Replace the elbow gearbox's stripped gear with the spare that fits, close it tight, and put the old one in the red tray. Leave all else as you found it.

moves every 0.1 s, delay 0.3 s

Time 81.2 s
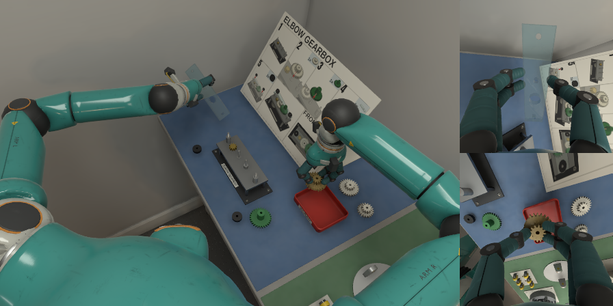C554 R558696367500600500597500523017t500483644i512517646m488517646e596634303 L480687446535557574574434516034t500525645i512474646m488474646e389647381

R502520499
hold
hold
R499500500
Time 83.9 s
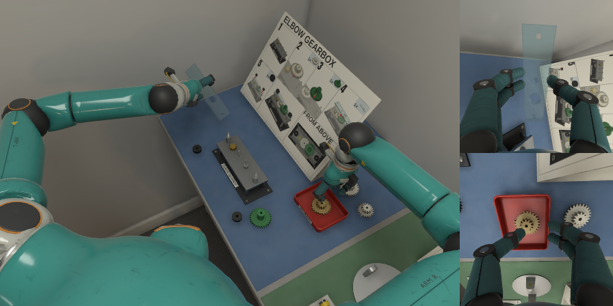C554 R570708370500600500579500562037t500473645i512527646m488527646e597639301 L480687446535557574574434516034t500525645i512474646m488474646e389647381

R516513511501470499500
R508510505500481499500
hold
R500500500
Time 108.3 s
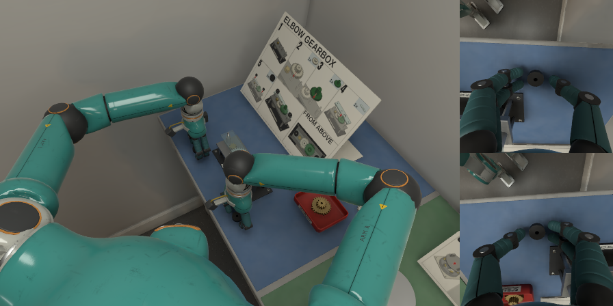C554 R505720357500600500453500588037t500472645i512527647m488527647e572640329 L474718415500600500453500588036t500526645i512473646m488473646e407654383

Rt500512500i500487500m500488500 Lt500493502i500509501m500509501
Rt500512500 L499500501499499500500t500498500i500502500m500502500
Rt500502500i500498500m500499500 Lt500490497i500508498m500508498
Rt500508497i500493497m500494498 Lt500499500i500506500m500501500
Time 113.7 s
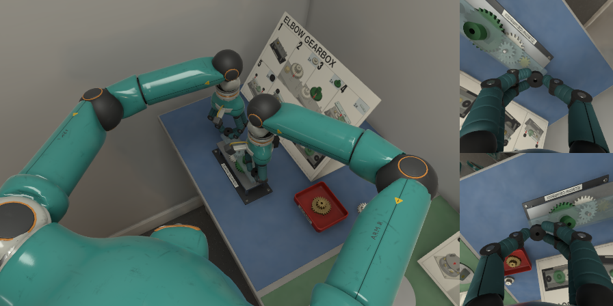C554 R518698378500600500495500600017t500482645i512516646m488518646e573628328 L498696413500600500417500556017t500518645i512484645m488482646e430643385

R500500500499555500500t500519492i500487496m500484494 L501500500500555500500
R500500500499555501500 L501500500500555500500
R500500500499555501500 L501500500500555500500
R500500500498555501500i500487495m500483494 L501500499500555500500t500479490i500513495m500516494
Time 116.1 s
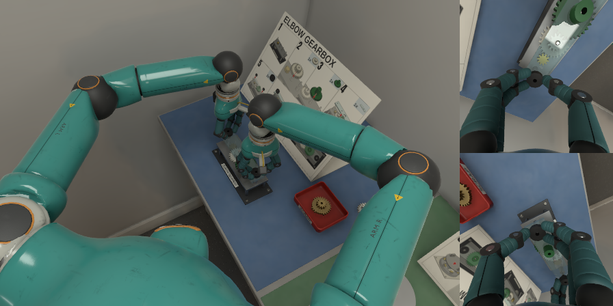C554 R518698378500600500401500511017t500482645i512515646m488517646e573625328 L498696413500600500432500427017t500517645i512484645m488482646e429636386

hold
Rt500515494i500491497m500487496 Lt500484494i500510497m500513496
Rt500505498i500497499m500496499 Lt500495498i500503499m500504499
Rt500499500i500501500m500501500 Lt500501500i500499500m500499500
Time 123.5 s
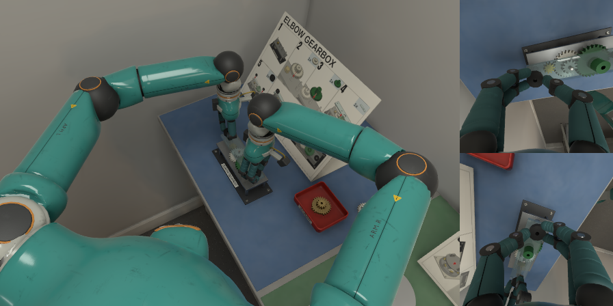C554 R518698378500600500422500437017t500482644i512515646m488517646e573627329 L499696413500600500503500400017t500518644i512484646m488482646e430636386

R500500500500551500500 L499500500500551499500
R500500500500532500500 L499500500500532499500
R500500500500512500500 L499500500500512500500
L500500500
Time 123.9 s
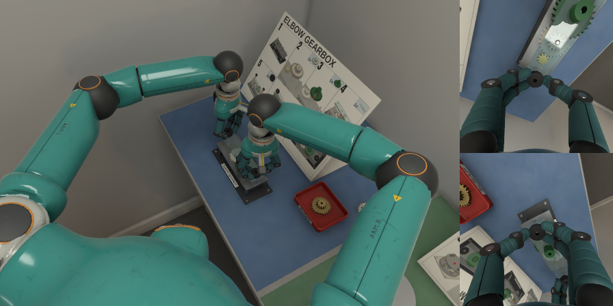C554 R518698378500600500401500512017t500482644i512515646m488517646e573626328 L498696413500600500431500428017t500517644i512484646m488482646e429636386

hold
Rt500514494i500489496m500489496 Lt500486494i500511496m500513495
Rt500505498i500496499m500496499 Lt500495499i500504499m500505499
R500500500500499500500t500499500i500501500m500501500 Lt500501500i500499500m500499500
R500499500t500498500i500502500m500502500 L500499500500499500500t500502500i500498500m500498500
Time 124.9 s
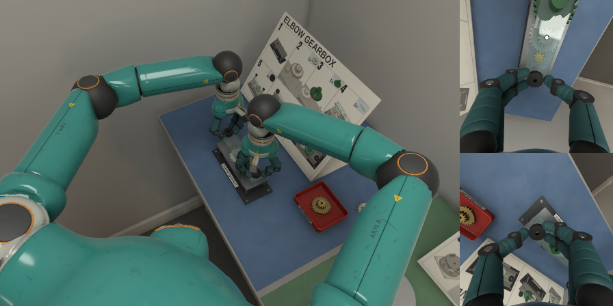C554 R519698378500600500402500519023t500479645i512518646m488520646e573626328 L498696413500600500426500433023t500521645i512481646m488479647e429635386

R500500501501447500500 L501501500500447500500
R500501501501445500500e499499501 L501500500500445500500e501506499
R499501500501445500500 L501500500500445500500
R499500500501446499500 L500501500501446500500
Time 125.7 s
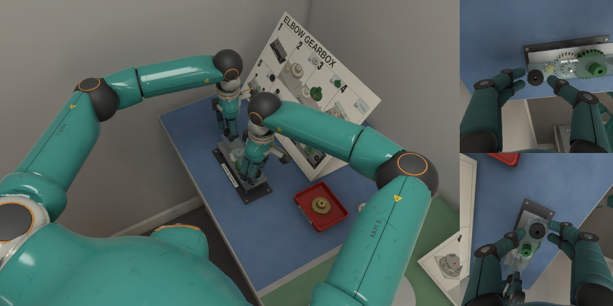C554 R518697379500600500461500408035t500473646i512525646m488526646e572627329 L499695413500600500550500414035t500526645i512475646m488474647e430637385

R499500499501445500500 L500500500501445500500
R499500499501445500500 L500500501500445500500
R500500500501445500500e500498500 L500500501500445500500
R500500500501446500500 L500500501500446500500
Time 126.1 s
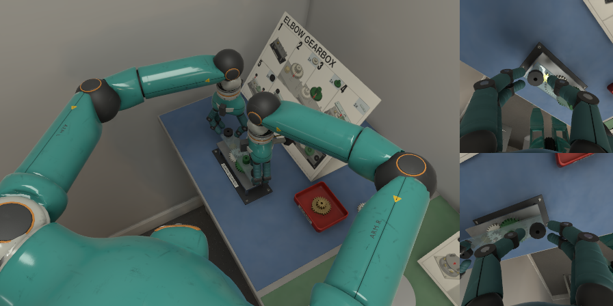C554 R518697379500600500541500409035t500473646i512525646m488526646e573628329 L499695413500600500597500477035t500526645i512475646m488474647e430638385

R500500499501446500500 L499500500500446500500
R500500499501445500500 L499500501500445501500
R500500499501445500500 L499501501501445501500
R500500499502445500500 L500500500501445500500
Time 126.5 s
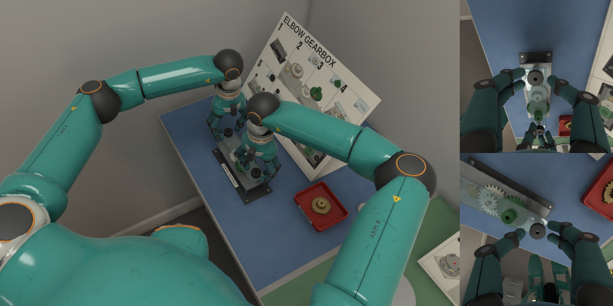C554 R518697378500600500594500466035t500473646i512525646m488526646e573628329 L499695413500600500584500555035t500526645i512475646m488474647e430639385

R500500499502445500500 L499500500500445500500
R500500500501445499500 L499500500500445500500
R501500500501446499500 L499500500500446500500
R501500500501446500500e500497500 L499500500501446500500
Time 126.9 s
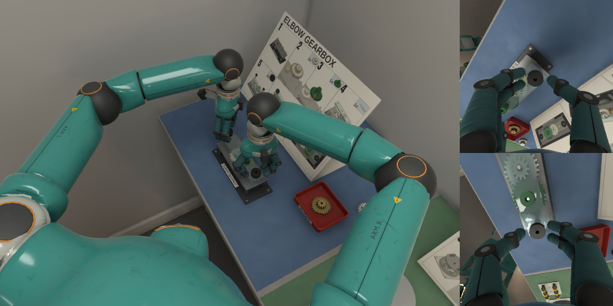C554 R518697378499600500589500546035t500473646i512525646m488526646e573628328 L499695414500600500517500599035t500526645i512475646m488474647e430640385

R501500500501445500500 L499500500501445501500
R501500500501445500500 L500500499500445500500
R501500500501445500500 L500500499500445500500
R501500500501449499500 L500500499500449500500e500508499
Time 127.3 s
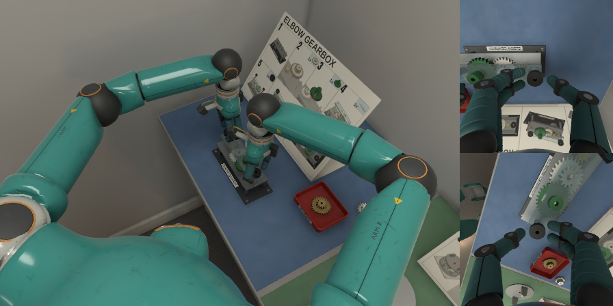C554 R518697378500600500528500596035t500473646i512525646m488526646e573628328 L498695414500600500440500580035t500526645i512475646m488474647e430641385

R500500500501468499500 L500500499500468500500
R500500500500488500500 L500501499500488500500
hold
R500500500
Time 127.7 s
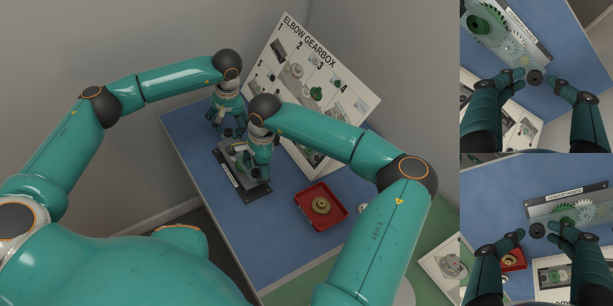C554 R518697378500600500455500589035t500473646i512525646m488526646e573629328 L498695413500600500402500517035t500526645i512475646m488474647e430644385

Rt500504500i500496500m500496500 Lt500497500i500504500m500505499
R500501500t500511500i500489500m500489500 L500501501t500489500i500511500m500512499
R500502500500501500500t500505498i500497499m500497499 L500501501500501500500t500496499i500503499m500505499
R500503500t500502500i500498500m500498500 L500502500t500499500i500502500m500502500
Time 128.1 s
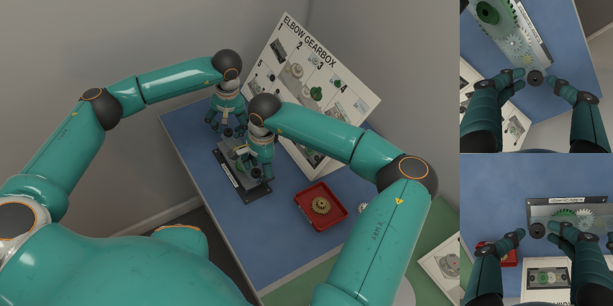C554 R518697378500600500451500587035t500474646i512525646m488526646e573629328 L498695413500600500401500513035t500526645i512475646m488474647e430644385

R500502500500501500500t500501500i500495500m500496500 L500502500t500499500i500501500m500501500
Rt500498501i500497501m500497501 L500501500500501500500t500490497i500508498m500507498
Ri500496500m500496500 Lt500482494i500514496m500513496
R500501500500501500500t500504499 L500500500t500480491i500516494m500516494
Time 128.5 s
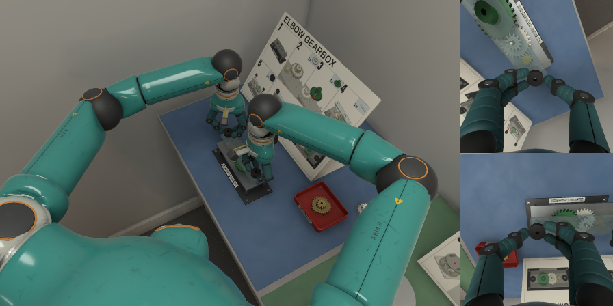C554 R518698378500600500451500587024t500479645i512520646m488520646e573629328 L498696413500600500401500514024t500521645i512480646m488480646e430644385

R500501500500502500500t500513496i500491497m500492497 L500500500500502500500t500481492
R500500499500508500500t500521491i500486494m500486494 L500500500500509500500m500516495
R500500499500518500500t500521491i500485494m500485494 L500499501500518500500i500515495
R500500500499534500500t500520491i500484494m500484494 L500499501500533500500
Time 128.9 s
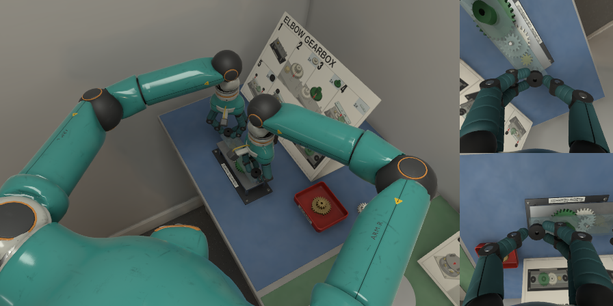C554 R518698378500600500453500588020t500480645i512517647m488518647e573629328 L498696413500600500401500515018t500518644i512483646m488482646e430644385

R500500500499547500500i500484494 L500500501500547500500m500516494
R499500500499553500500 L501500501500553500500
R499500500499555500500 L501500501500554500500
R499500500499555500500e499496501 L501500500500555500500
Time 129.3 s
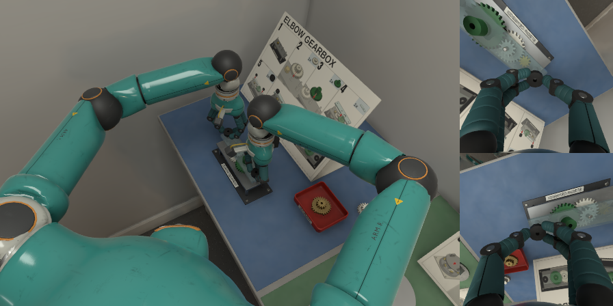C554 R518698378500600500488500599016t500483645i512516646m488517646e573629328 L498696413500600500413500550018t500517644i512483646m488482646e430643385

R500500500499555500500 L501500500500555500500
R500500501499555501500 L501500500499555500500
R500500501499555501500 L501500500499555500500
R500500500499554500500 L501500500500555500500
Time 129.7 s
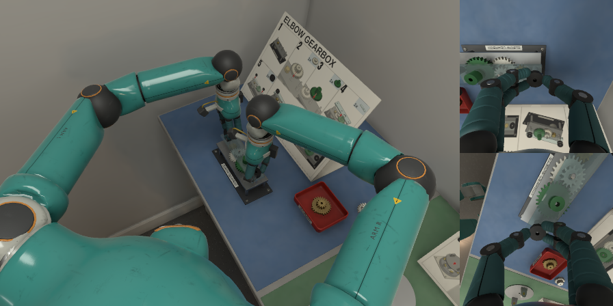C554 R518698378500600500563500577016t500483645i512516646m488516646e573628329 L498696414500600500476500597018t500518644i512483646m488482646e430641385

R500500500499554500500 L500500499500555500500
R500500501499555500500 L500500499500555500500
R500500500499555501500 L500500499500554500500
R500500500500555501500 L500500499500554500500
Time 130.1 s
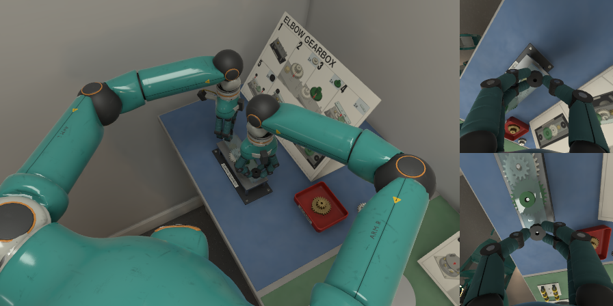C554 R518698378500600500600500508016t500483645i512516646m488516646e573629329 L499696414500600500554500584017t500518644i512483646m488482646e430640385

R500500500499555500500 L500500499500555500500
R500500500499554500500e499496500 L500500499500555500500
R500500500499554500500 L499500499499555500500
R500500500499555501500 L499500499499555500500
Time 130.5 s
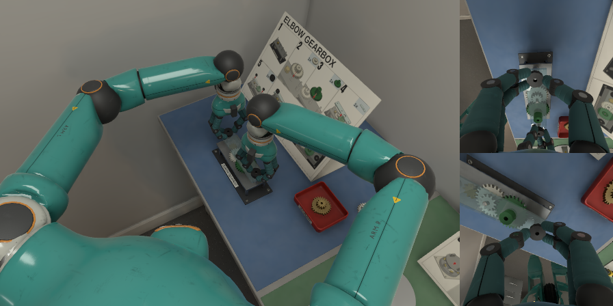C554 R518699378500600500574500433016t500483645i512515646m488516646e573629329 L499696413500600500598500519017t500518644i512484646m488482646e430638385

R501500500499555501500 L499500500500555500500
R501500499499555500500 L499500500500555500500
R500500499499555500500 L499500500499555500500
R500500499499555500500 L499500500499554500500
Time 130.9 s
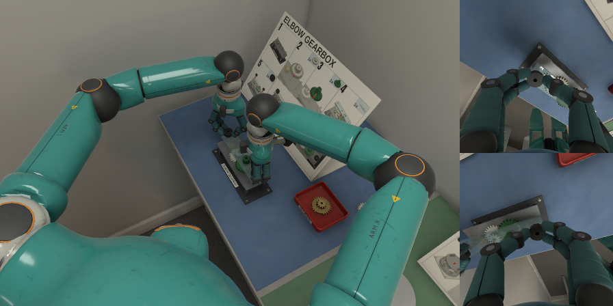C554 R518699379500600500502500400016t500483645i512516646m488516646e573628329 L499696413500600500581500441017t500518644i512484646m488482646e430637385

R500500499499555500500 L499500500500554500500
R500500499499555500500 L499500500500555500500
R500500499499554500500 L499500500499555500500
R500500499499554500500 L499500501499555500500
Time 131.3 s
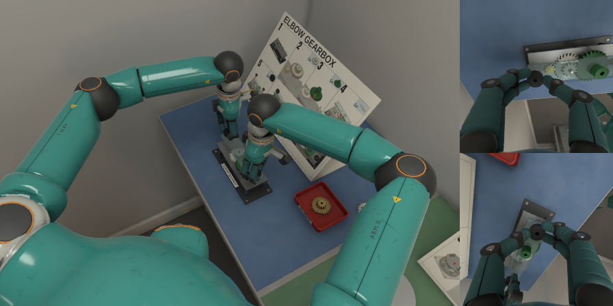C554 R518699378500600500429500430016t500483645i512515646m488516646e573628329 L499696413500600500513500401017t500518644i512484646m488483646e429636386

R500500499500551500500e500496500 L499500501499551500500
R500500499500533500500 L499500500500532500500
L500500500500512500500
hold
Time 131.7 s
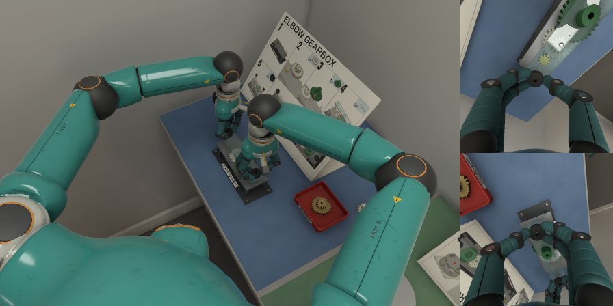C554 R518699378500600500400500503016t500483645i512515646m488516646e573627328 L498696413500600500438500422017t500518644i512484646m488483646e429636386

R500500500500500500500
Rt500515494i500488496m500488496 Lt500486494i500511496m500512496
Rt500505498i500496499m500496499 Lt500495499i500504499m500504499
R500500500500499500500t500499500i500501500m500501500 L500500500500499500500t500501500i500499500m500499500
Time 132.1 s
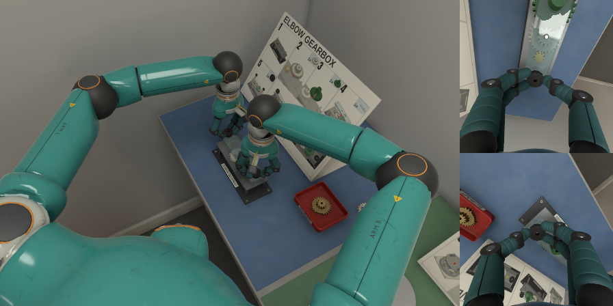C554 R518699378500600500402500522016t500483645i512516646m488516646e573627328 L498696413500600500424500435018t500518644i512484646m488483646e429636386

R500499500t500498500i500502500m500502500 L500499500t500502500i500498500m500498500
R500499500500498500500t500497500i500503500m500503500 L500499500500498500500t500503500i500497500m500497500
R500498500500491500500t500496500i500504500m500504500 L500498500500491500500t500504500i500496500m500496500
R500497500500482500500t500493500i500508500m500507500 L500497500500482500500t500506500i500492500m500494500
R500498500501467500500t500495500m500507500 L500498500500467500500i500494500
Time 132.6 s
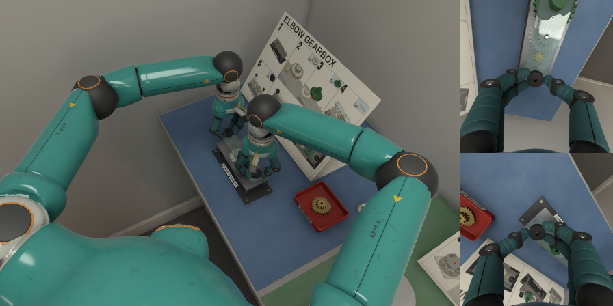C554 R518698378500600500402500520021t500480645i512518646m488519646e573627328 L498696413500600500425500434023t500521645i512481646m488480646e429636386

R500500501501453500500m500504500 L501500500500453500500
R500501501501447500500t500499500 L501501500501447500500
R500500501501445499500 L501500500501445500500
R500500501501445499500 L501500500500445500500
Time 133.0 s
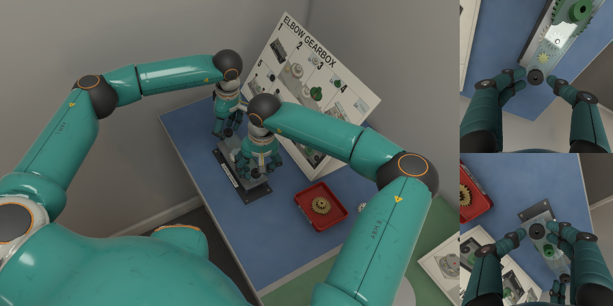C554 R518698378500600500403500474034t500474645i512525647m488526647e573627328 L498695413500600500462500407034t500526645i512475646m488475646e429635386

R499500501501445500500 L501500500500445500500e501506499
R499500500501446500500 L501501500501446500500
R499500500501446500500t500499500 L500501500501446500500
R499500500501445500500 L500500501500445500500
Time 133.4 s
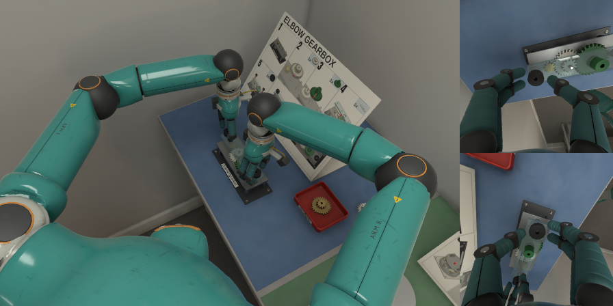C554 R518698378500600500452500412035t500474645i512526647m488526647e573628328 L499695413500600500542500409035t500527645i512475646m488474646e430637386

R499500500501445499500e498497501 L500500501500445500500
R499500500501445499500 L501500501501445500500
R499499500501445500500 L500500501501445500500
R500500499500445500500 L500500500500445500500
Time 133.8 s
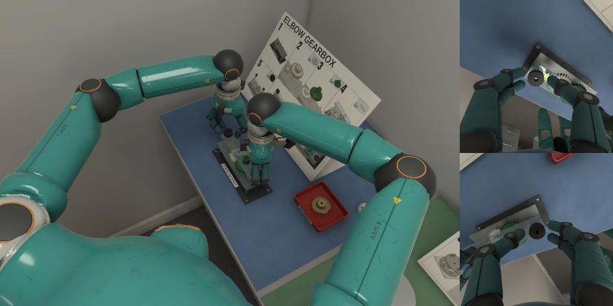C554 R518698378500600500531500405036t500473645i512526647m488526647e573628329 L499696413500600500595500468035t500527645i512475646m488474646e430638385

R500500499501446500500 L500500501500446500500
R499500499501446500500 L499500501500446500500
R500500500501445500500 L499500500500445500500
R500500500501445500500 L499500500501445500500
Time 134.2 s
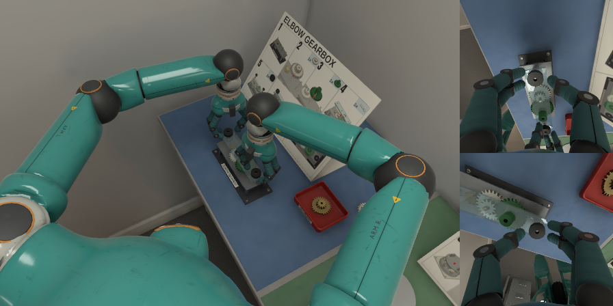C554 R518698378500600500590500457036t500473645i512526647m488526647e573628329 L499695414500600500589500547035t500527645i512475646m488474646e430639385

R500500499501445500500 L499500500500445501500
R501500499501446499500 L499500501500445500500
R501500500501446499500e500497500 L500500500500446500500
R501501500501445500500 L499500500500446500500
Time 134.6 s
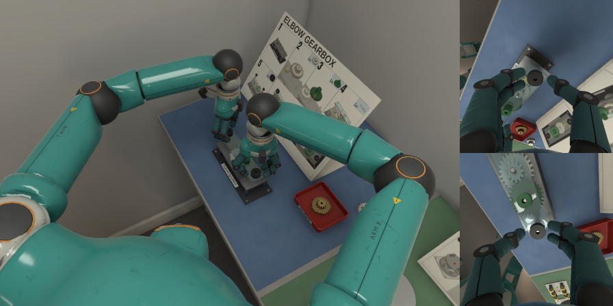C554 R517698378500600500593500537036t500473645i512526647m488526647e573629328 L498695414500600500527500596035t500527645i512475646m488474646e430640385

R501500500501445500500 L499500500501445500500
R501500499501445500500 L499500500501445501500
R501500500501446500500 L500500499500446500500
R501500500501446500500 L500500499500445500500
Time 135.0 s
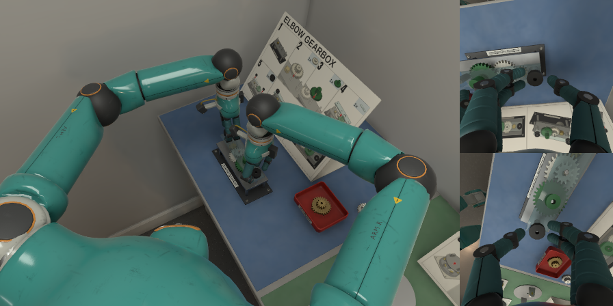C554 R518698378500600500537500593036t500473645i512526647m488526647e573629328 L498696414500600500448500586035t500527645i512475646m488474646e429641385

R500500500501449499500 L500500499500449500500
R500500500500467499500 L500500500500468500500
L500500500500488500500
L500500500
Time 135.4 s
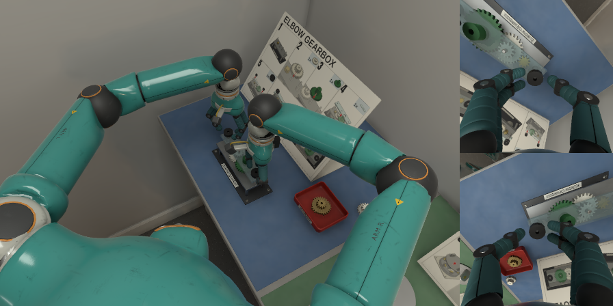C554 R518698378500600500461500592036t500473645i512526647m488526647e573629328 L498695413500600500403500524035t500527645i512475646m488474646e430642385

R500500500500500500500
hold
Rt500503500i500496500m500496500 Lt500497500i500504500m500504500
Rt500511500i500488500m500489500 L500501500t500489500i500511500m500512500
R500501500500501500500i500489500m500489500 L500502499500501500500t500494500i500505500m500505500
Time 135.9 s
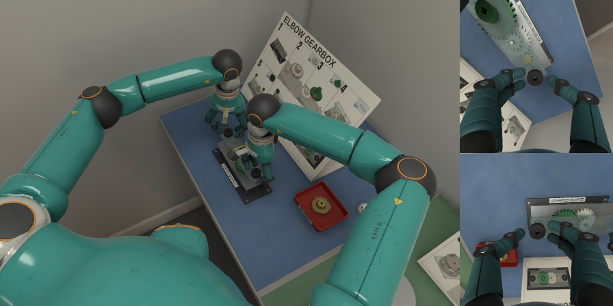C554 R518698378500600500451500587036t500473645i512526647m488526647e573629328 L498695413500600500401500513035t500527645i512475646m488474646e430642385

R500502500t500504499i500496499m500496499 Lt500495499i500504499m500504499
R500502500t500510496i500492497m500492497 L500501499t500489496i500509497m500509497
R500502500500501500500t500518492i500487494m500487494 L500502500500501500500t500481492i500515494m500515494
Rt500519492i500485495m500485495 L500501500t500481492i500515495m500516495
Rt500519492i500486495m500486495 Lt500481492i500514495
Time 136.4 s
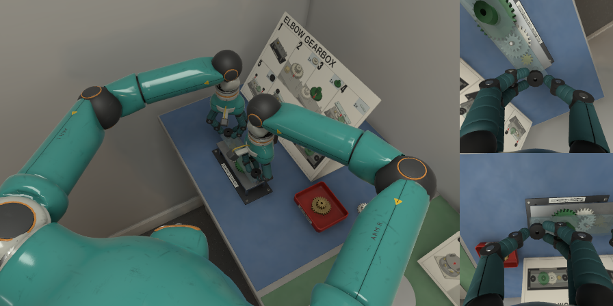C554 R518698378500600500452500587020t500480645i512518647m488518646e573629328 L498696413500600500401500514022t500520645i512481646m488481646e430643385

R500500500500502501500i500486495 L500500500500502500500t500487495i500509497m500511496
R500500500500509501500 L500500500500509500500t500488496m500511497
R500500500500518500500 L500500500500518500500
R499500500499533500500 L500500501500533500500
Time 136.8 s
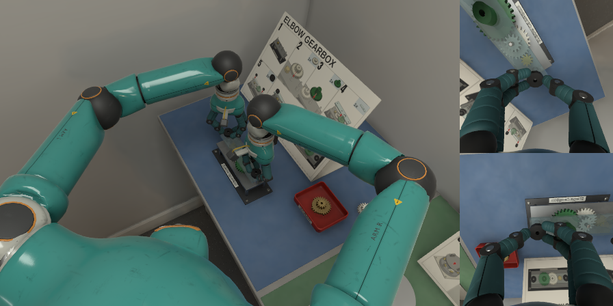C554 R518698378500600500452500588016t500483644i512516646m488516646e573630328 L498696413500600500401500515018t500518644i512484645m488482646e429643385

R499501500499547500500e499497501 L501501501500547500500
R499501500499553500500 L501501501500553500500
R499501500499554500500 L501501500499554500500t500486494m500511496
R499500501499555501500 L501501500499555500500t500484493i500511496m500512495
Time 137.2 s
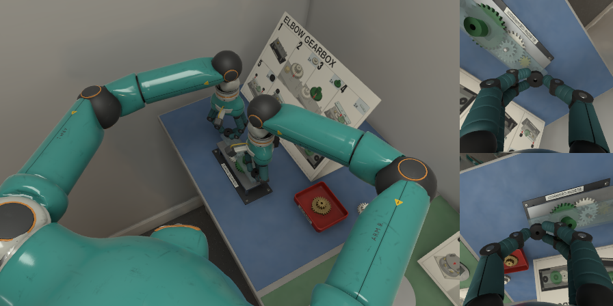C554 R518698378500600500488500599016t500483644i512516646m488516646e573629328 L498696413500600500413500550018t500518645i512484645m488482646e429642385

R499501501499555501500 L501501500500555500500t500482492i500512496m500514495
R499501501499555500500 L501500500500555500500t500481491i500513495m500515494
R500501501499555500500 L501500500499555500500t500481492
R500501501499555500500 L501501499499555500500
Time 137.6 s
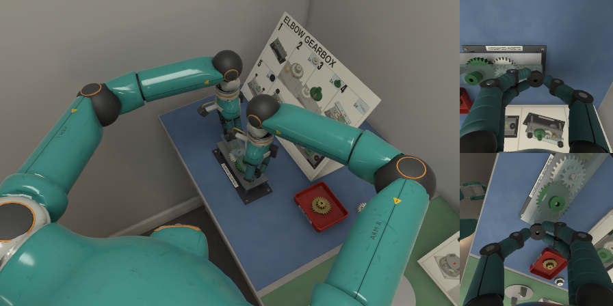C554 R518698378500600500563500577016t500483644i512516646m488516646e573629328 L498696414500600500476500597018t500518645i512484645m488483646e430640385

R500501501499555501500 L501500499500555500500
R500501501499554501500 L501500499500555500500
R500501501499555500500e500497500 L501501499500555500500
R500501501499555500500 L501501499500555500500
